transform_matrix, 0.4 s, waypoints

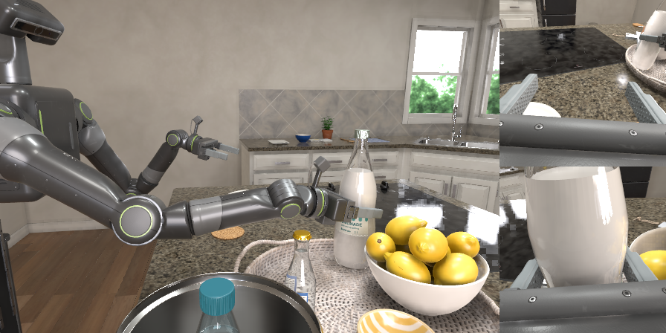R 884 -243 1064, 96 21 -21, 21 -98 0, 81. L 613 184 1127, 88 -42 -21, -43 -90 0, 110. Camera 519 -894 1308, 15 97 -21, 99 -15 0
right matrix: 0.200 0.214 0.956 0.884 0.048 -0.977 0.209 -0.243 0.979 0.005 -0.206 1.064; gripper: 0.081
left matrix: 0.191 -0.426 0.884 0.613 -0.090 -0.905 -0.416 0.184 0.977 0.000 -0.211 1.127; gripper: 0.110

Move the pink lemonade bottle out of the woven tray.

right matrix: 0.201 0.214 0.956 0.884 0.043 -0.977 0.210 -0.244 0.979 -0.001 -0.205 1.068; gripper: 0.071
left matrix: 0.191 -0.425 0.885 0.613 -0.091 -0.905 -0.416 0.184 0.977 -0.001 -0.212 1.126
